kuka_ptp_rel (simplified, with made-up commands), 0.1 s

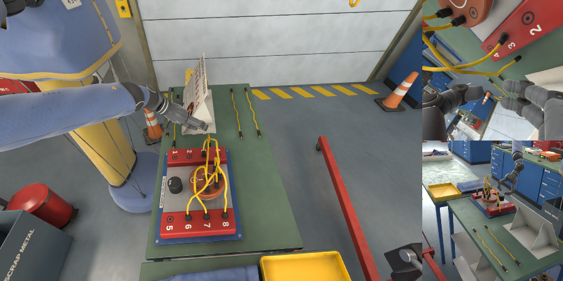R joints 82 64 -118 134 -16 -46 -27, 632 -205 214, 62 30 -73, -73 55 -40, 28, tips 0 -26 159, 15 25 160, -15 24 160. Torso joints 941. Base. Camera 793 -788 808, -13 65 -75, 98 18 -1

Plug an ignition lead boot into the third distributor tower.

PTP_REL {A1 1.59, A2 -3.35, A3 0.18, A4 -2.34, A5 -4.94, A6 3.22, A7 0.89}
GRIP(27.8)
